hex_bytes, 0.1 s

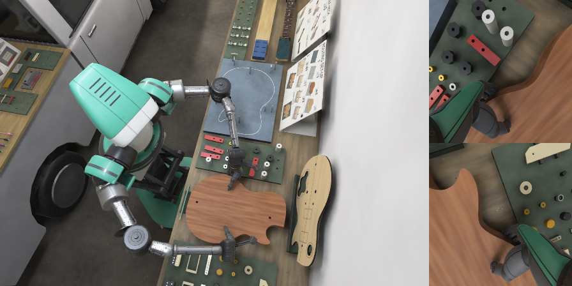R -43 1266 156, -23 63 74, 18 78 -60, 56, tips 15 19 124, 21 93 125, 4 87 125, -12 92 122, -28 93 108. L -16 1266 372, -37 64 -67, -31 -77 -56, 61, tips 15 -17 124, 21 -96 125, 4 -89 125, -13 -96 122, -28 -93 108. Base. Camera 1303, -7 90 43, 100 8 0

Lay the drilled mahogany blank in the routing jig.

7FF7D87CD8008008009588008008008008008008008008008008008008008008008018317D880080080087C8007F27F380080C80080080080080181A7FF7FF82C815800800800
